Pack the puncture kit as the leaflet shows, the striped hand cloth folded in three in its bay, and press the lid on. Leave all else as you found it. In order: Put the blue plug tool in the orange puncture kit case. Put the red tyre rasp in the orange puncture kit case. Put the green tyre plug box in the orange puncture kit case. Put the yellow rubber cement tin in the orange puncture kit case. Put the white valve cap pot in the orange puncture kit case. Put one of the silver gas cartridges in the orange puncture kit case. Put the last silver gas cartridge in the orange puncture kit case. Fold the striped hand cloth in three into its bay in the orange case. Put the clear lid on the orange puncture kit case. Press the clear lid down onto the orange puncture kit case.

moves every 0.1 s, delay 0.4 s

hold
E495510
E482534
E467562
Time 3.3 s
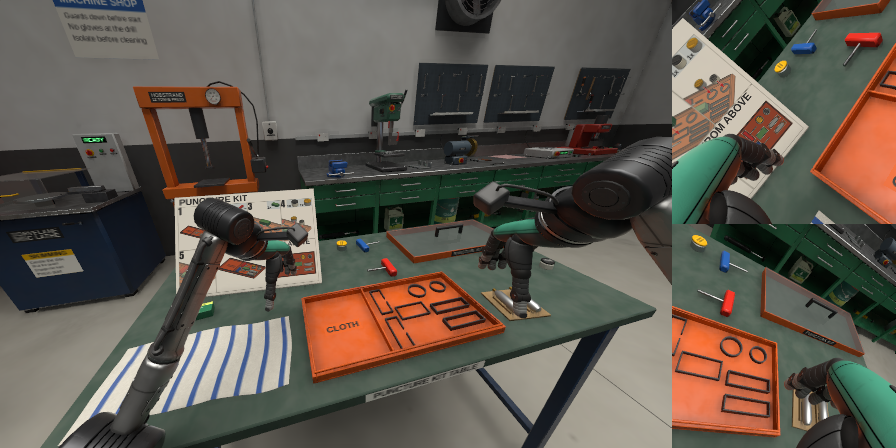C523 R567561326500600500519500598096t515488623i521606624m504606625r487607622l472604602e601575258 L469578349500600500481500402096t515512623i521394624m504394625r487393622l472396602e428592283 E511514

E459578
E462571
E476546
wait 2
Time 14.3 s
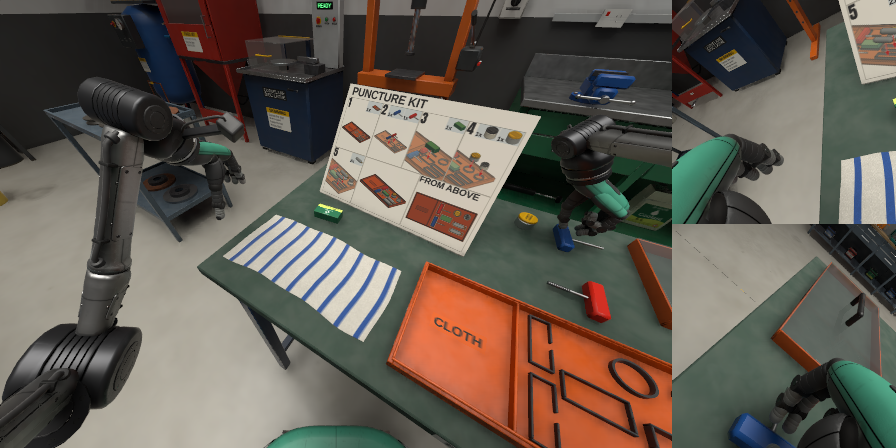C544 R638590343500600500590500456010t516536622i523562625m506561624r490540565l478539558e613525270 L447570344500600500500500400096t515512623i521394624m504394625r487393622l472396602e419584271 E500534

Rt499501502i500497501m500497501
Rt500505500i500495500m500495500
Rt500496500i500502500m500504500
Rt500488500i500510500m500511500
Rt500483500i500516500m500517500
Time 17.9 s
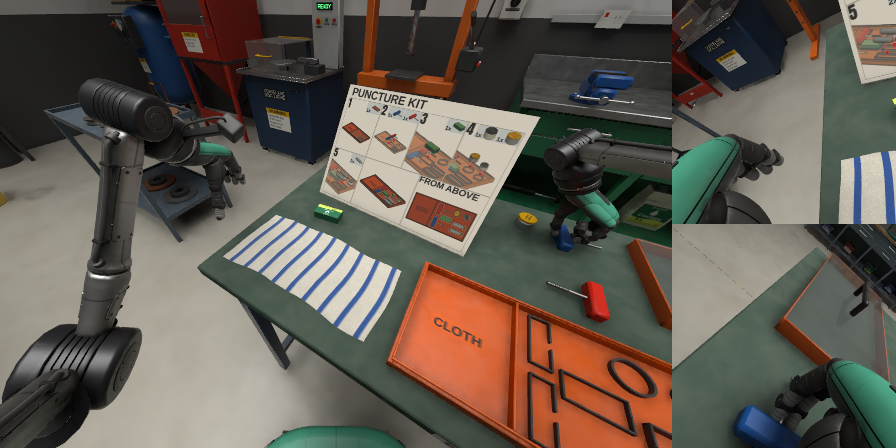C544 R638597342500600500589500454019t515530624i524564625m506565625r490540565l479539559e613527271 L447570344500600500500500400096t515512623i521394624m504394625r487393622l472396602e419584271 E500534

R498475501r500500497l500500498
R499476501
R500479500t504529488r499501497l500501498
R500487500
hold
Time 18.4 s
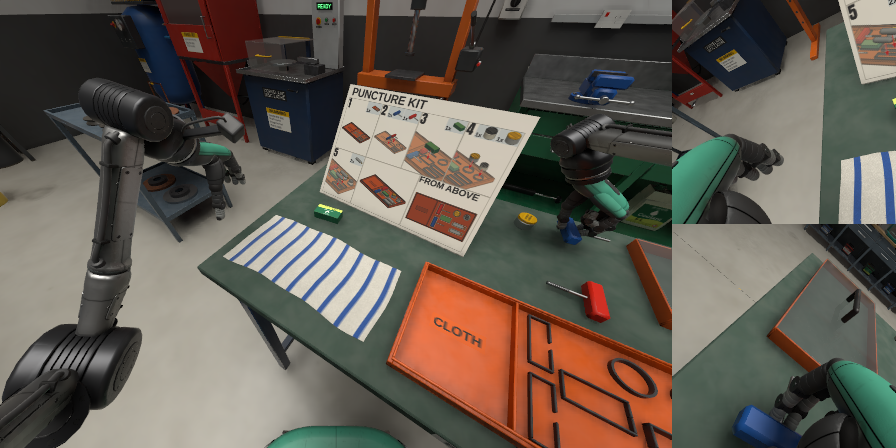C544 R637590342500600500589500454018t515531624i524564626m506564625r491540561l479539555e613525270 L447570344500600500500500400096t515512623i521394624m504394625r487393622l472396602e419584271 E500534

Rr500501499l500501498
hold
R500498499
R500489498r500501499
R500478498
R500473498e500489497
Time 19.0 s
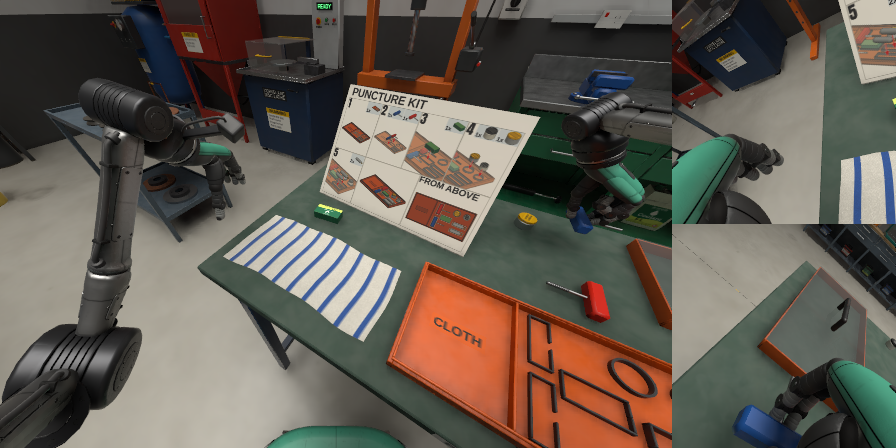C544 R637583343500600500589500454018t515531624i524564626m506564625r490541557l478541552e613523269 L447570344500600500500500400096t515512623i521394624m504394625r487393622l472396602e419584271 E500534

R500475499e498489498
R500485499
R500495499
R500499500
hold
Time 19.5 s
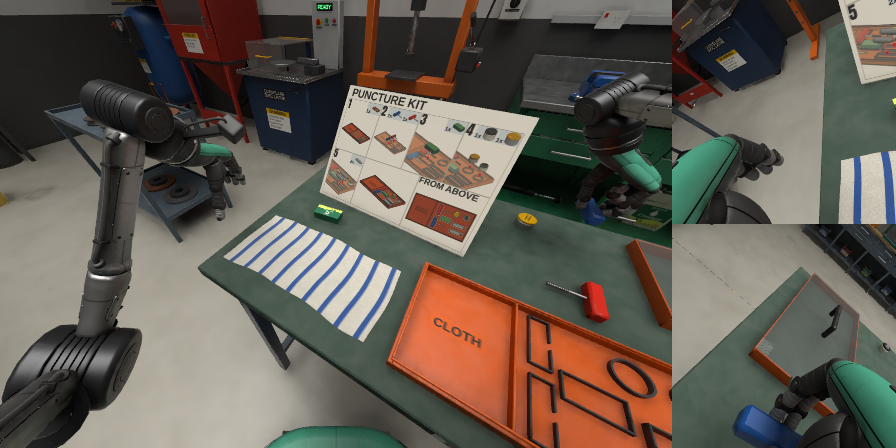C544 R637574342500600500589500454018t515531624i524564626m506564625r490542556l478541551e613521268 L447570344500600500500500400096t515512623i521394624m504394625r487393622l472396602e419585271 E500534

hold
hold
hold
R499499500
hold
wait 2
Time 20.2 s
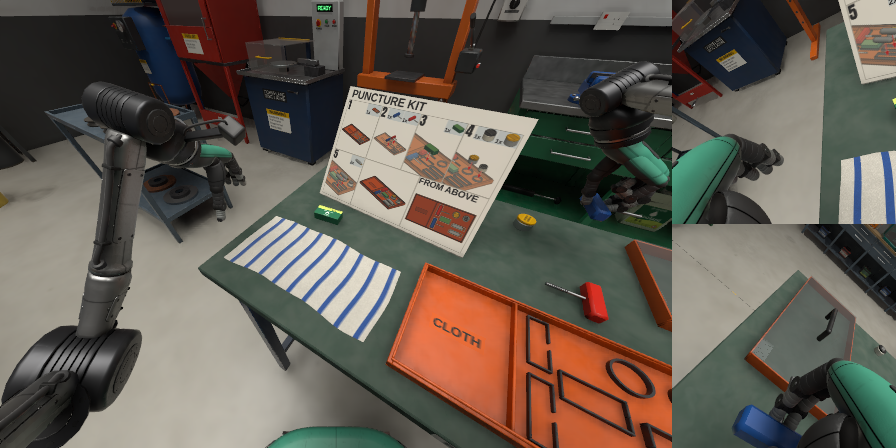C544 R637572342500600500589500454018t515531624i524564626m506564625r490542556l478541551e613519268 L447571344500600500500500400096t515512623i521394624m504394625r487393622l472396602e419585270 E500534

Rt505528489r500501500 B499501497
B498505487
B496510474
B494515460
R499498499501500499500 B492519448
B490523437
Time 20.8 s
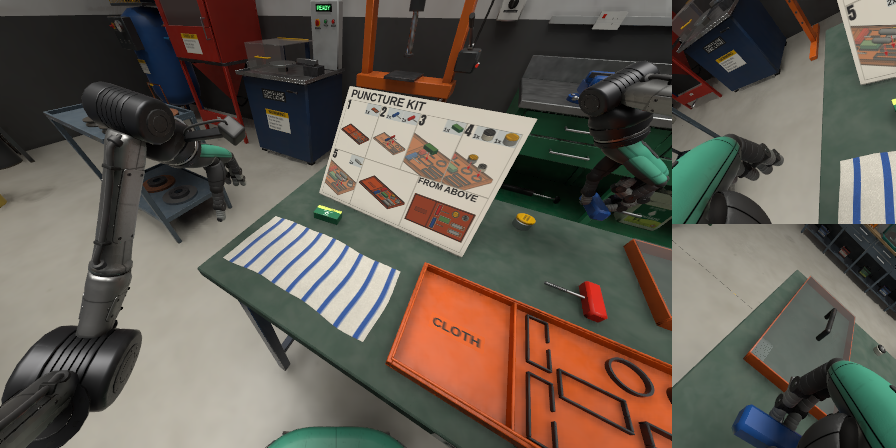C544 R637572342500600500589500454018t515531624i524564626m506564625r490543556l478541551e613519269 L446571344500600500500500400096t515512623i521394624m504394625r487393622l472396602e418585270 E500534

R500499499 B489526430
B489527426
B489528425
B489527427
B490526431
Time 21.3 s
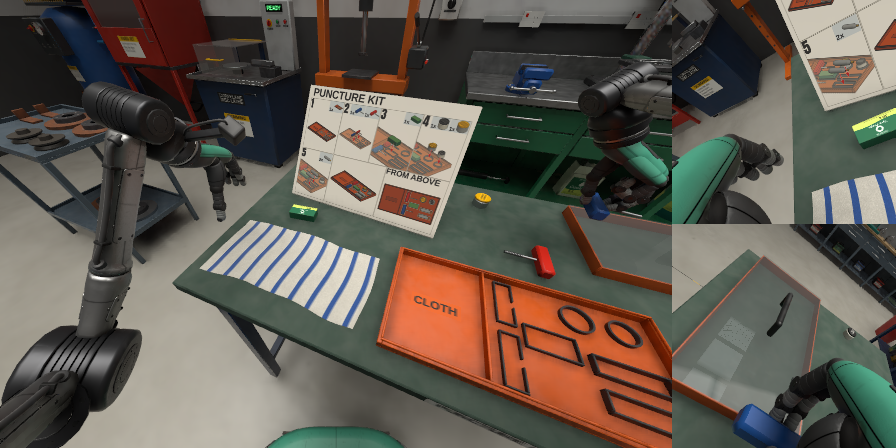C544 R637572342501600501589500454018t516531624i524564626m506564625r490543556l478541551e613519272 L446571344500600500500500400096t515512623i521394624m504394625r487393622l472396602e418585269 E500534

B491523439
B492519449
B494514462
B496509475
hold
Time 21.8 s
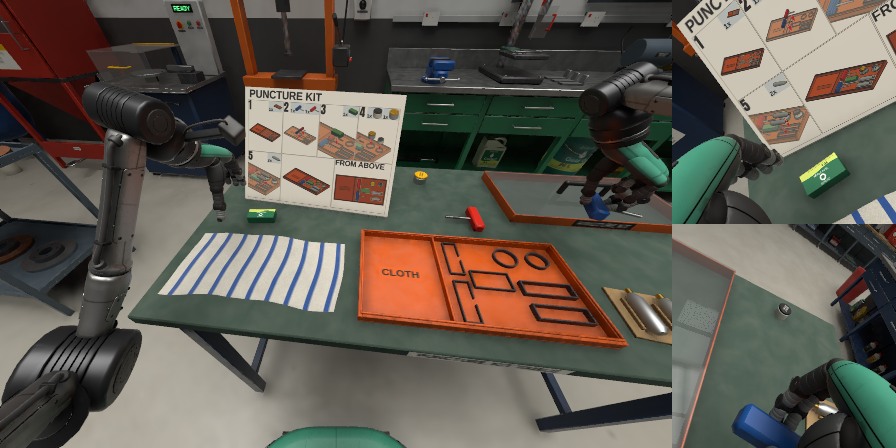C544 R637572342501600501589500454018t516531624i524564626m506564625r490543556l478541551e613519272 L447570344500600500500500400096t515512623i521394624m504394625r487393622l472396602e419585269 E500534

hold
hold
hold
hold
R483501492500497500500
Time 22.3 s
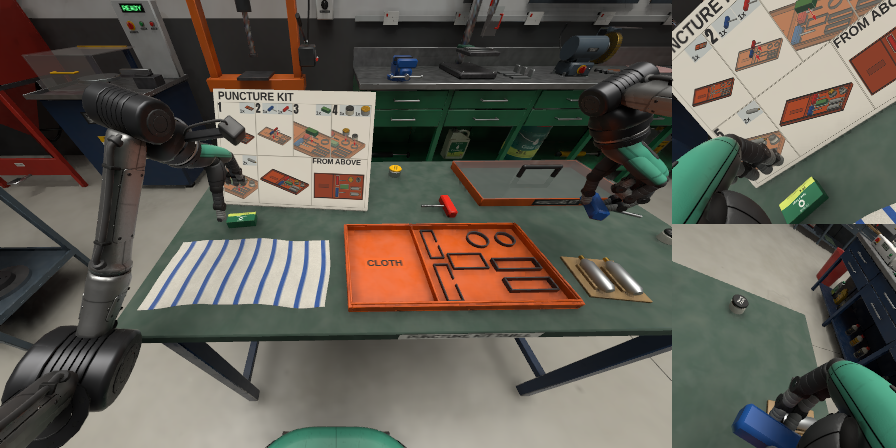C544 R637572342501600501589500454018t516531624i524564626m506564625r490543556l478541551e614519268 L447570344500600500500500400096t515512623i521394624m504394625r487393622l472396602e419585271 E500534

R466504486500495500500
R452505481500493500500
R444506479500491500500e507498488
R441508478500490500500
R441508477499490501500
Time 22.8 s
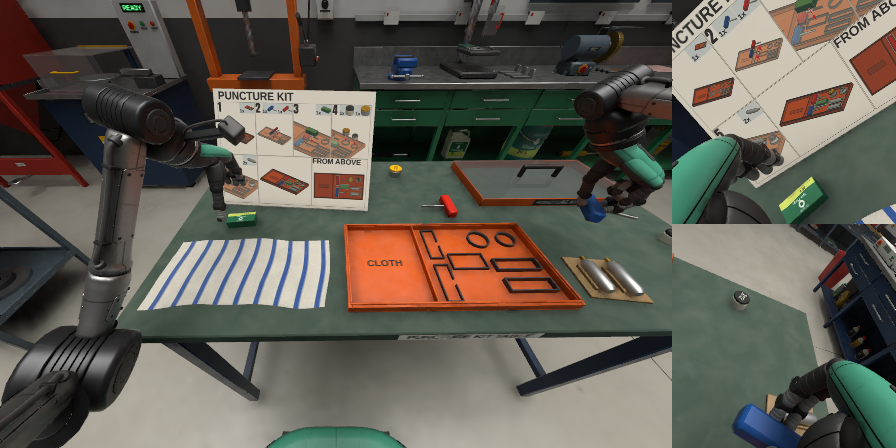C544 R632573340501600501590500457018t516531624i524564626m506564625r490543556l478541551e614519267 L447571344500600500500500400096t515512623i521394624m504394625r487393622l472396602e419585270 E500534

R441508477499490501500
R440509477499490501500t503528488
R440509477499491501500e491495512
R441508477499491501500e487492516
R442508478499490501500e480485520
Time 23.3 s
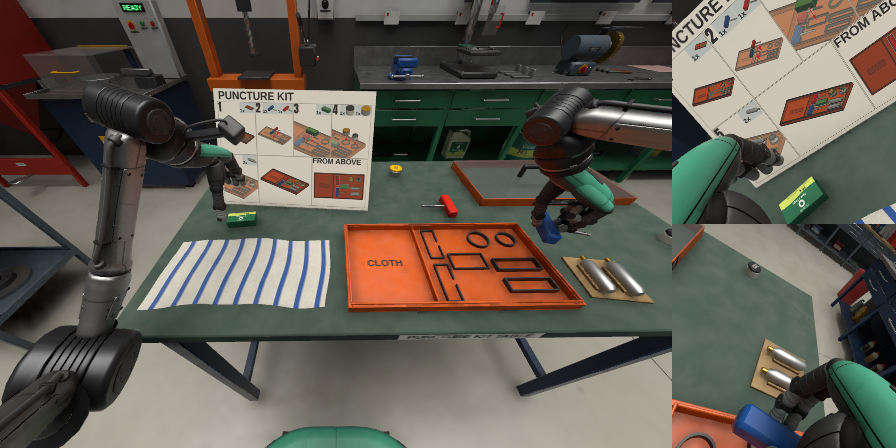C544 R603576329501600501596499472018t516531624i524564626m506564625r490543556l478541551e618520262 L447570344500600500500500400096t515512623i521394624m504394625r487393622l472396602e419585270 E500534

R444511479499490501500e478487522
R453517483499492501500e479495522
R465523488499494501500e482503520
R480526494e488507515
R492525498500499501500e493508509
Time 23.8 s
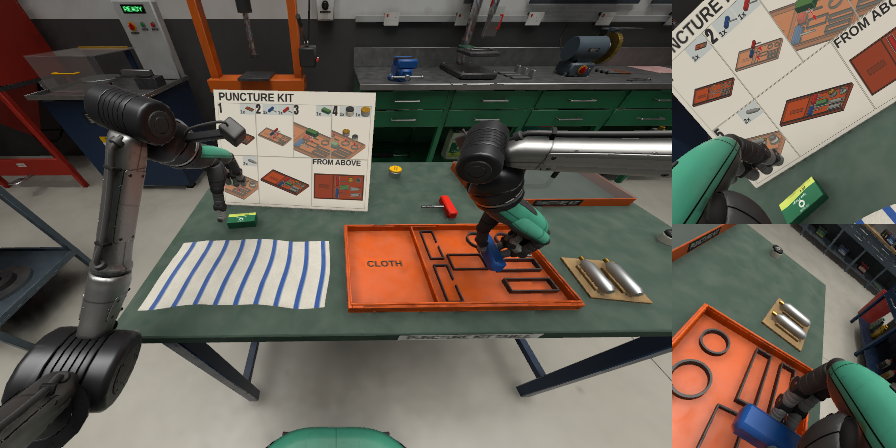C544 R572582318501600501600499490018t516531624i524564626m506564625r490543556l478541551e612517269 L447571344500600500500500400096t515512623i521394624m504394625r487393622l472396602e419585270 E500534

R498515499
Rt502528489
hold
hold
hold
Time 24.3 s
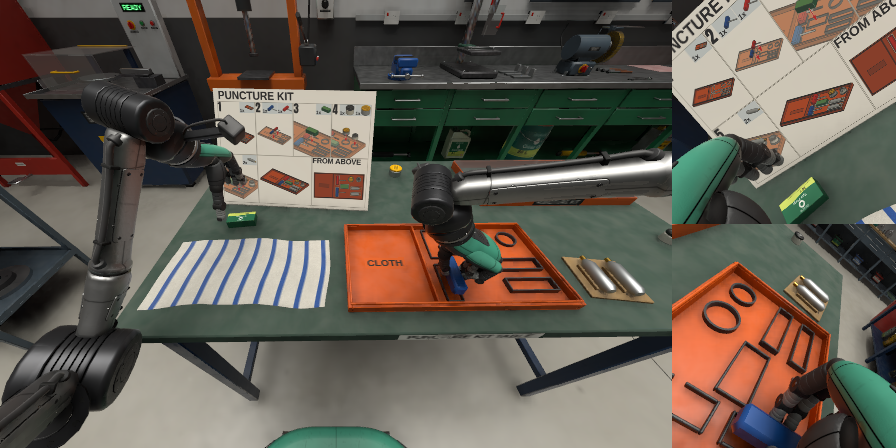C544 R559593313501600501600499497018t516531624i524564626m506564625r490543556l478541551e603517278 L447570344500600500500500400096t515512623i521394624m504394625r487393622l472396602e419584270 E500534

hold
hold
R501500500
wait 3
R497499498498499494500
R495498497496499488500e475492518
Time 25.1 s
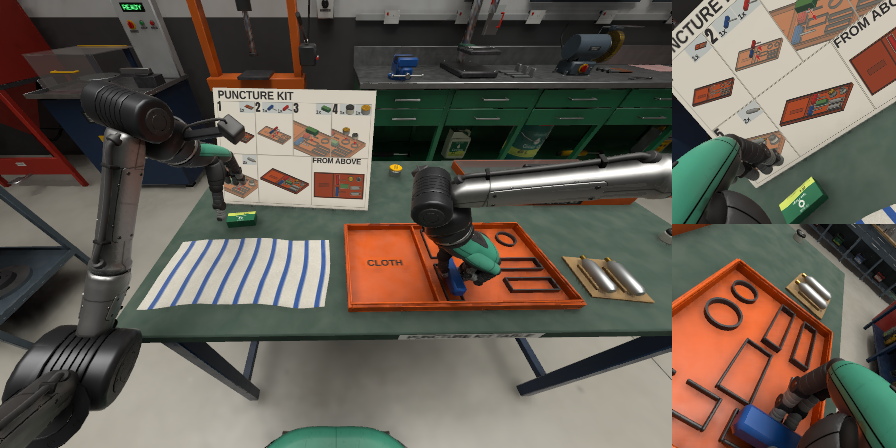C544 R559594313500600501600500497018t515531624i524564626m506564625r490543556l478541551e604517278 L447570344500600500500500400096t515512623i521394624m504394625r487393622l472396602e419584271 E500534

R494500497496499486500e469488518
R495501499497500488500e474492516
R498501499498500493500e485498509
R500500499
R499500500
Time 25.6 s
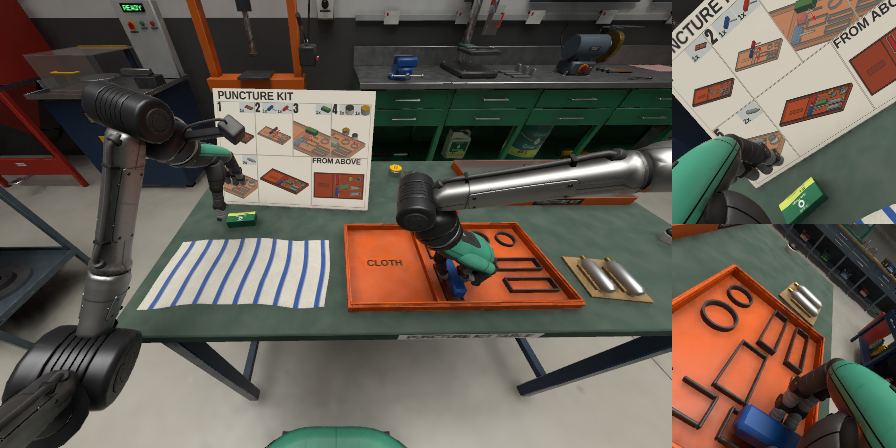C544 R558594312511599497599489498018t515531624i524564626m506564625r490543556l478541551e599516281 L447570344500600500500500400096t515512623i521394624m504394625r487393622l472396602e419585271 E500534

R497500502e495495501
R496500502e495493501
R497500502501500502500
R501502500502500506500
R504504498503500511500
